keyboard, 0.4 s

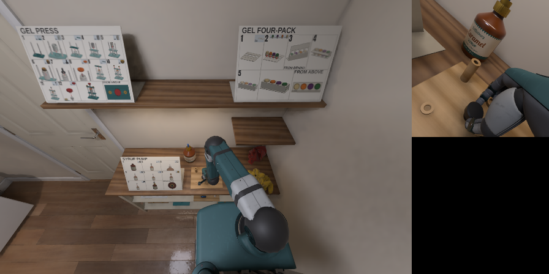R -18 1073 453, -14 99 -3, -19 0 98, 14, tips 15 26 124, 16 67 125, 6 44 70. Base. Camera 1912, 0 78 63, 100 0 0

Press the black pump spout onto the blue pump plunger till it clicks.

> d1 r5 x14 middle 0 0 -3
